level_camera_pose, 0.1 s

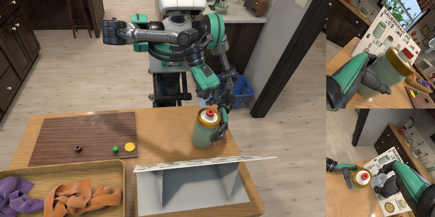R 176 479 516, 0 100 0, 70 0 -71, 30, tips 15 22 124, 24 68 125, 6 67 125, -10 43 56, -22 42 51. L 224 671 524, -89 20 -41, -42 1 91, 93, tips 15 8 124, 21 -100 126, 4 -99 126, -13 -98 123, -28 -94 107. Base. Camera 760, 4 73 69, 100 -5 0
R544620379500600500570500429030t500500500i500500500m500500500r500500500l500500500 L556668381411520459458501591093t500500500i500500500m500500500r500500500l500500500 B500500500

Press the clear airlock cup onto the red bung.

R553622380501600500572499430015t502518496i498490498m500492497 L556668381411520459458501591078t501473503i500510502m500516499r501504500
